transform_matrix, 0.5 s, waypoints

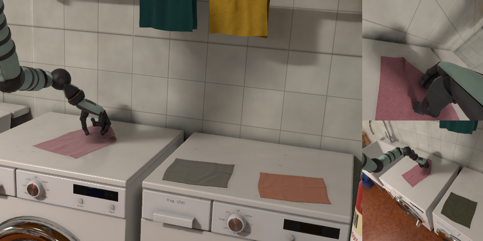R 550 -73 16, 3 -4 -100, 52 -85 5, 40, tips 14 18 124, 23 73 126, 5 73 125, -11 40 66, -27 38 60. Base. Camera -1182 -929 621, 92 28 -28, 30 -95 5
matrix: 0.851 0.525 0.032 0.550 0.526 -0.850 -0.044 -0.073 0.005 0.054 -0.999 0.016; gripper: 0.040; thumb: 0.014 0.018 0.124; index: 0.023 0.073 0.126; middle: 0.005 0.073 0.125; ring: -0.011 0.040 0.066; little: -0.027 0.038 0.060
base: 0.000 0.000 0.000

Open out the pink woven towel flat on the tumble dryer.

matrix: 0.851 0.525 0.024 0.553 0.526 -0.850 -0.042 -0.078 -0.002 0.048 -0.999 0.013; gripper: 0.053; thumb: 0.018 0.009 0.125; index: 0.023 0.081 0.126; middle: 0.005 0.080 0.125; ring: -0.011 0.040 0.067; little: -0.027 0.037 0.059
